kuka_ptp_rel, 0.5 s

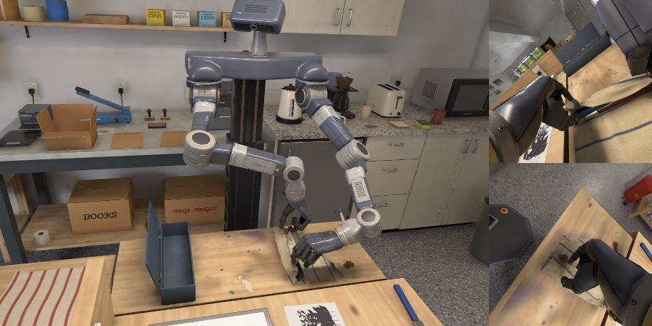R joints 5 72 -98 77 77 -67 -16, 416 45 56, 0 -43 -90, 1 90 -43, 18, tips 15 24 124, 15 70 125, 6 44 74, -10 41 66, -21 39 60. L joints 16 59 -70 28 125 -72 -102, 585 29 55, -1 -44 -90, 1 90 -44, 19, tips 15 -23 124, 16 -70 125, 6 -44 74, -10 -40 66, -21 -39 60. Torso joints 671. Base. Camera 1336 -342 777, -87 21 -44, 21 98 5

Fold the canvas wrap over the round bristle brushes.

R: PTP_REL {A1 5.54, A2 -1.56, A3 2.86, A4 4.94, A5 0.09, A6 4.46, A7 -2.27}
R: GRIP(18.5)
L: PTP_REL {A1 -1.66, A2 6.34, A3 -9.76, A4 10.48, A5 -12.81, A6 7.88, A7 20.20}
L: GRIP(18.5)
